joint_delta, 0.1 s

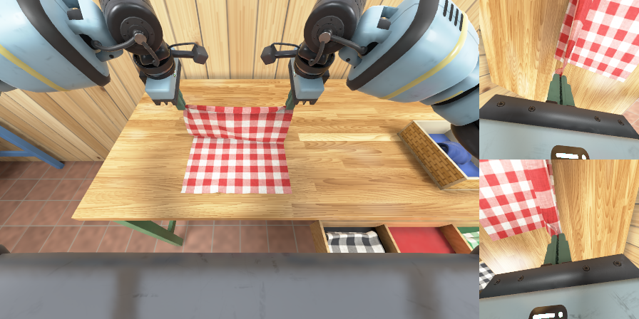R joints 119 31 -73 99 -106 98 -27, 577 -138 981, 32 1 -95, 95 2 32, 2. L joints 129 36 -87 101 -99 89 -24, 576 161 981, 32 1 -95, -95 -2 -32, 2. Torso joints 361. Base. Head 0 55. Camera 202 0 1251, 57 0 -82, 0 -100 0

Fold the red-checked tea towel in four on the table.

R477516495546498499531498 L483517495549494496532498
